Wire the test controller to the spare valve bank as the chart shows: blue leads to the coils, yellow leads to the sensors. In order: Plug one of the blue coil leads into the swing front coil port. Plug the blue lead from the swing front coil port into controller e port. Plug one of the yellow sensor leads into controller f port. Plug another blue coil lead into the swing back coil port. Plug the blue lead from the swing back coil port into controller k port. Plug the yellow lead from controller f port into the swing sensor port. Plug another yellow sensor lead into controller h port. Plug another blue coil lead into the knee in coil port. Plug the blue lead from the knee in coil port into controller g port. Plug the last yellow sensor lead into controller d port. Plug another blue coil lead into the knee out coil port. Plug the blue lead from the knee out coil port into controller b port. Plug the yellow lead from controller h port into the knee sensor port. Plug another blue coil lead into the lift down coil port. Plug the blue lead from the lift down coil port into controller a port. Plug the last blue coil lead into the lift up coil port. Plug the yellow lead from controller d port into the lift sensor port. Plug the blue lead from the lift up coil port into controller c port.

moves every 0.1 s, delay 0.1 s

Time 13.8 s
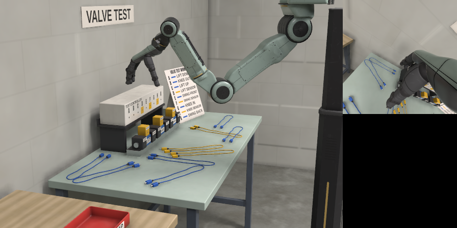C514 R466587725500600500411500545115t519487648i527625649m505626650r484626645e548597724

hold
B501500498
B503500491
B505500481
B508500472
R499500503 B511500465
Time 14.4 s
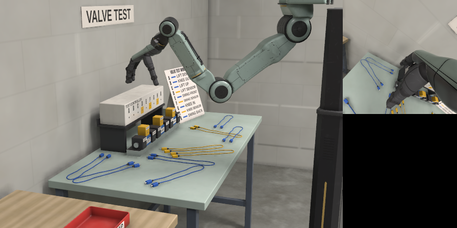C514 R464587732500600500413500549115t519487648i527625649m505626650r484626645e547597727

B513500458
B514499451
R501500501 B516499445
B518499442
B519499439
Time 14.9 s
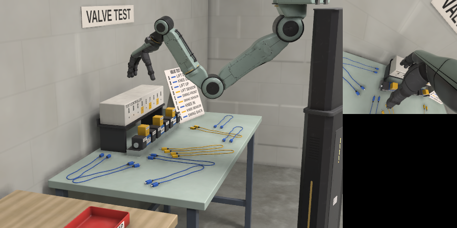C514 R462587770500600500423500564115t519487648i527625649m505626650r484626645e542597748

B519499436
B519499436
B519499437
B518499439
B517499442
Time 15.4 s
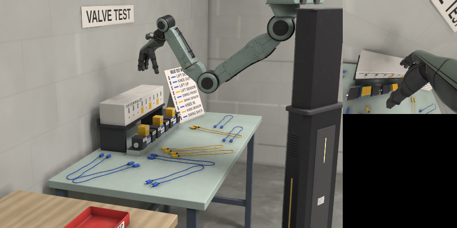C514 R469587819500600500441500581115t519487648i527625649m505626650r484626645e541597778

B516499447
B514499453
B512499459
B510499467
B508499475
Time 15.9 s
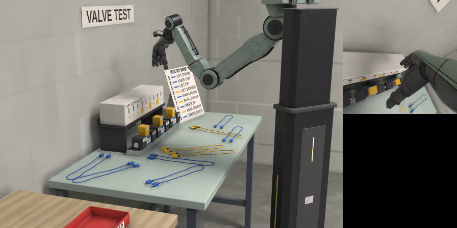C514 R483587855500600500457500590115t519487648i527625649m505626650r484626645e546597802

R499500498 B506500483
B503500492
R499500498
hold
hold
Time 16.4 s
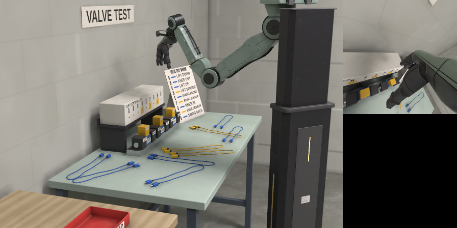C514 R486587862500600500461500592115t519487648i527625649m505626650r484626645e548597808

hold
hold
hold
Ri498500500m500489500r500496501
Ri496500500m500459491r499473498
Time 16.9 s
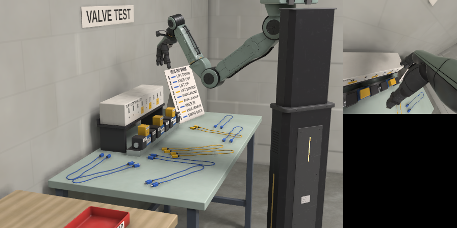C514 R486587862500600500461500592115t519487648i527625649m505625650r484626645e548597808

Ri494500499m501436465r501433476
Ri494500499m503445447r503432446
Ri497501500m501473458r503459441
Ri498501500m501493477r502490462
Rm501498490
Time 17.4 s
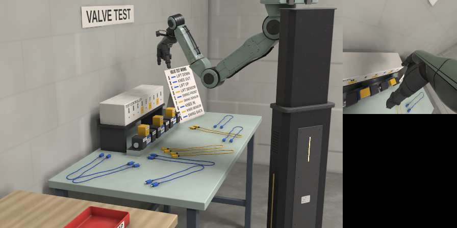C514 R486587862500600500461500592084t520487647i520626648m508553597r486548588e548597808

Rm500499495r500500496
R502500501t500502501i500498501
R506502505501498502500t500506501i500495501r500500499
R509508510501495505500t500509501i500491501
R511523519502491508500t500511501i500491501
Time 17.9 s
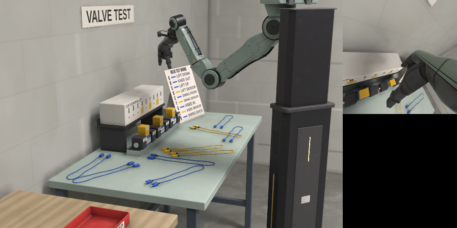C514 R488588864498600501459498591076t520490648i520619650m508552590r486548580e549598809

R511537527503488511500t500509500i500491499
R510547531502487513500t500506500i500491499
R510551532502487513500t500503498i500491499
R510553531502487513500t499503498i499491495
R510553529501486514500t500506500i500490490
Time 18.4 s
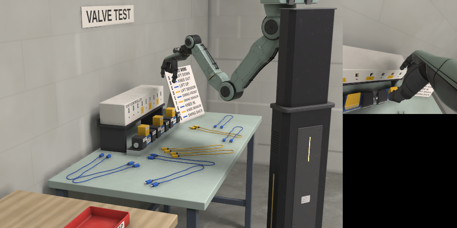C514 R492611879478597502440485579056t520503649i520604649m508552590r487548580e571614810

R512554527500486514500t500508499i501490485
R515554526500486513500t500509495i502491486
R518552523500486512500t501511487i502491492
R522551519500487512500t502511482i502491497
R529550512500488511500t502509486i501494499
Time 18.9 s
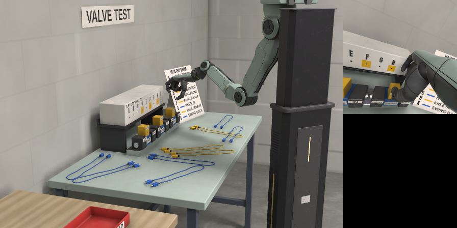C514 R499639892457590492426469560032t521518640i522586631m508552590r487548580e590621810

R537547505500488509500t501508493i501494500
R545539495500490507500t500509498i500495500
R550531485499492504500t500508499i500496500
R551523477499493500500t500504500
R551517472499495498500
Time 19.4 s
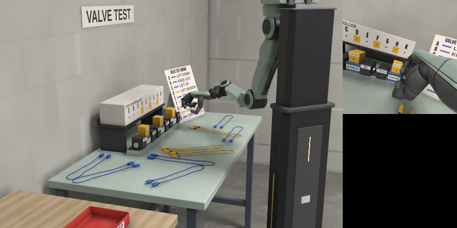C514 R522661889448583483421459545015t522532629i523578631m508552590r487548580e602625809

R551513469498496495500t500502500
R551511466496497493500
R550510465496497492500t501501499i501497499m500500499r500500499
R549510465495496490500i500499500m500501500r500500499
R549510464494496488500t500501500i500501500r500500501
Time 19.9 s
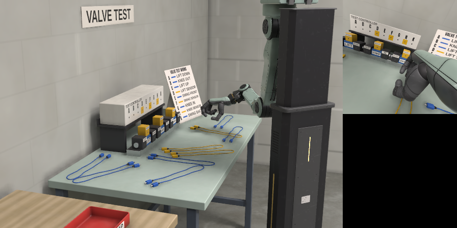C514 R551668871457587477414469541011t522534629i524576630m508552589r487548579e613632792

R548511464494497488500r500500501
R546513464494497488500i500501500
R542515464493496487500
R534517469494497488500m500499500
R524518475496498491500
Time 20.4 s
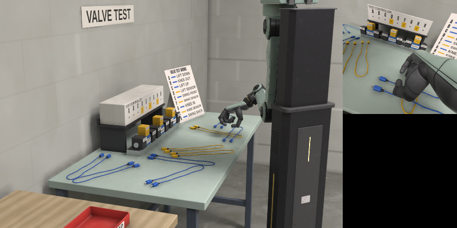C514 R576675850477591466408492539012t522535629i524578630m508553590r487548580e617634778

R514516482497498494500
R506512489498499496500
R502507496
hold
R500500500
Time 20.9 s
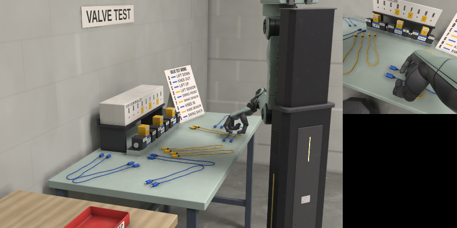C514 R582682843484592463407499538011t522535629i524578630m508552590r487548580e617635772

hold
hold
hold
R497502500503499498500
R495505500506498497500
R493508499507497497500
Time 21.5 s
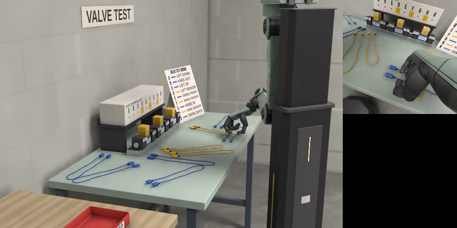C514 R581682843487593466407500536011t522535629i524578630m508552590r487548580e616635771

R494511499508497497500
R495512499506498498500
R497512499504499499500
R498510499
R499507498
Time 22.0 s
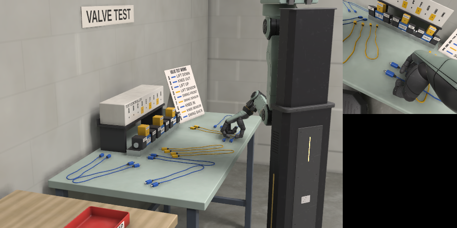C514 R579689843492596475405501533011t522535629i524578630m508552590r487548580e616635767

R499504495
R497502492
R497500491499500501500
R497500490496500502500
R497501491493500502500
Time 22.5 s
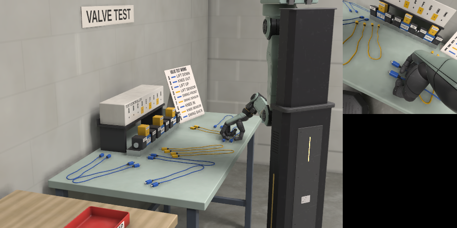C514 R578690840491596474406500533011t522535629i524578630m508552590r487548580e616635764

R498502493491500503500i500499500
R498502496491500503500
R499502498493500502500
R500502498496500501500i499500500
hold
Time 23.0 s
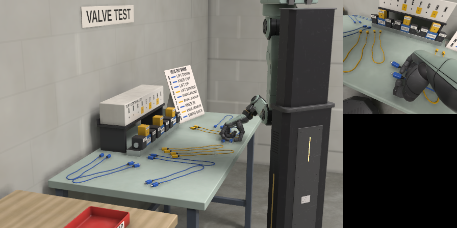C514 R576691836487591461406500533010t522535628i524577630m508552590r487548580e616635767

hold
hold
hold
R499501498t500503500i500497500
R498501497t500504500i501495500
R499501497
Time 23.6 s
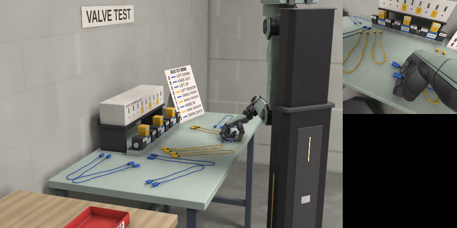C514 R576691836486591460406500533008t522537628i523576630m508552590r487548580e616635767

Ri501495500
Ri500495500
Rt500501500i500495500
Rt500498501i500499500
Rt501506498i502493497m500500498r500500498
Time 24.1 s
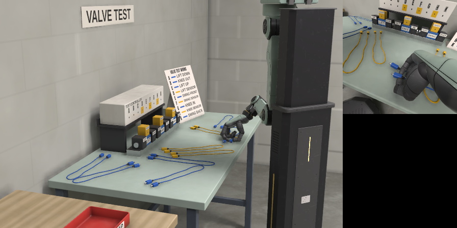C514 R576691835486591460406500533003t522539628i524570631m508552590r487548580e616635767

Rt502513494i503486492m500500496r500500496
Rt502519491i503482490
Rt501514493i502486492m500500496r500500496
Rt501510496i501489495m500500496r500500497
Rm500500496r500500497
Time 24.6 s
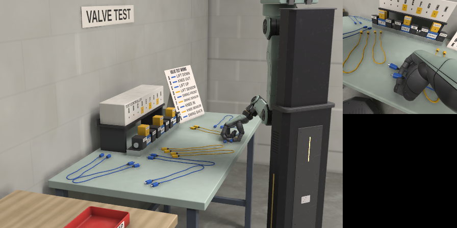C514 R576691835486591460406500533000t522541628i526568631m508552584r487548575e616635767

R499495500i501490495m500500496r500501497
R499484501499501501500t502512495i502488493m500500496r500501497
R498468503497504502500t501509497i501490495m500500496r500501497
R496451507495509503500t501510496r500501497
R494440510492513505500m500501498r500501497
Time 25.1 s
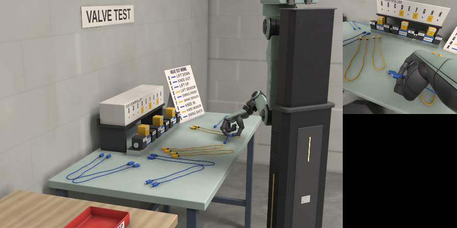C514 R575680836483589458407499537000t522541628i525568631m508552578r487550570e616635767

R493437513489516508500t502512495i503488493r500501498
R493436514488517509500t502514494i503486492m500502499r500501499
R493435514489516510500t503515493i503484491
R494434514489515510500t503517492i502482489
R495433513490513510500t503519490i504481487
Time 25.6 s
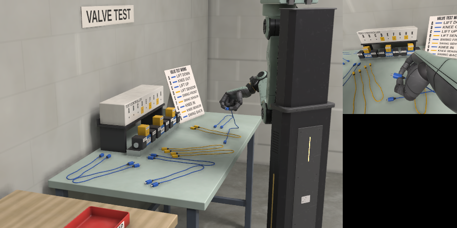C514 R570644843456576452423496564001t521541629i524569632m508554576r487551568e617635773

R496432512491511510500
R496432512491510510500
R497431512491509510500
R498431511492508510500
R498431511493507510500
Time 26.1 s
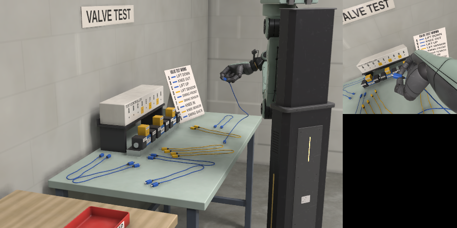C514 R567605849435559452439495579001t521541628i525569632m508554576r487551568e619633788

R497430511494506510500
R498430512494505509500
R498430512494505509500
R498430510495504508500
R498430509496504507500
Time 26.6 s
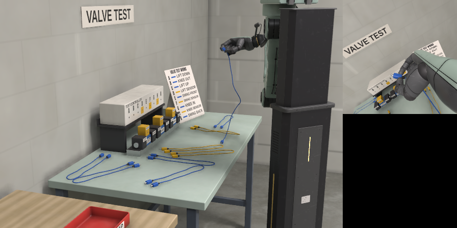C514 R566566856421542455448495585001t521541628i525569632m508554576r487551568e622624812

R498434507497503506500
R497440504498502505500
R494448502499501504500
R490455499499500503500
R487464496500499503500
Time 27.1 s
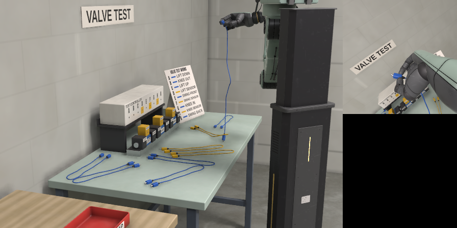C514 R563533858417534456452495588001t521541628i525569632m508554576r487551568e625605839

R484473493
R480482491500498502500
R476489490500498502500t504515493i503484490m500500499r500501499
R473495489501498502500t503512494i502486492
R469499487501497502500t503508496i502490494
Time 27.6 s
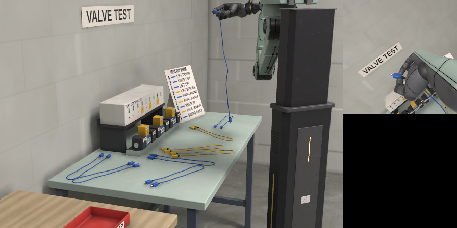C514 R553521854417532454449493586001t521541629i524569632m508554575r487552567e618595848

R465501485501496502500
R462500483501496502500
R460500482501497502500t502510496i502489494
R460500483501497502500t502512495i502488493
R463500484501496502500t502514494i502486492r500500501
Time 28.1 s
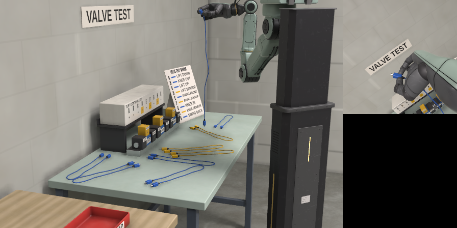C514 R532521845420530448443489582001t522541628i525568631m508554575r487552567e600597845

R466500485501496501500t502515493i502484491
R471502487500497501500t502517491i502483489m500500501
R479504488500498502500t503519490i503481488
R488508488t503517491i503482489
R498513489500498501500t503515492i503484490m500500499r500500499
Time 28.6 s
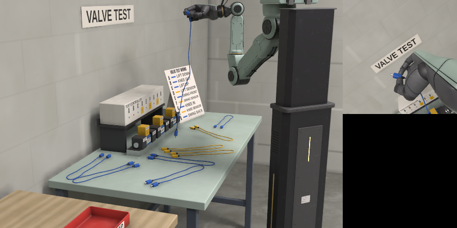C514 R516523837422528443438487578001t522541628i525568632m508554576r486552568e585600838

R508520489500497501500t503511495i502488493
R516526490500497501500t502509496i502490494
R524534490500495500500i502490495
R531542490500493500500t502511495i502489493
R537547491500491500500t502513494i503487492m500500501
